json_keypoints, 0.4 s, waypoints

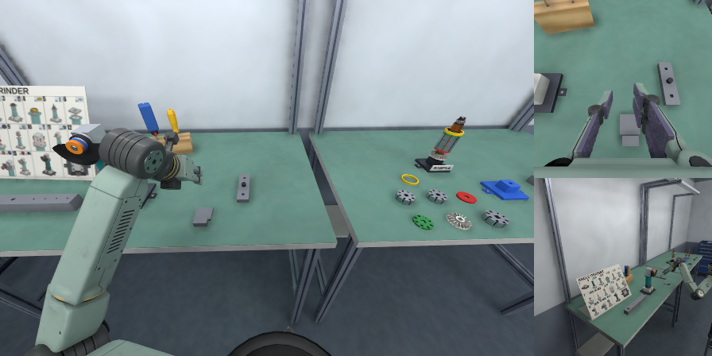R 644 295 129, 67 11 -74, 17 -99 1, 33. Base. Head 9 39. Camera 241 12 481, 77 12 -63, 15 -99 0
{"arm": {"points": [564.2, 282.0, 217.9, 639.5, 321.3, 129.1, 648.6, 269.0, 129.4]}, "base": [0.0, 0.0, 0.000], "head": [0.149, 0.679]}

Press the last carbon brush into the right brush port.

{"arm": {"points": [611.0, 263.2, 216.7, 669.1, 297.1, 113.8, 678.1, 244.8, 115.3]}, "base": [-0.4, 0.7, 0.000]}
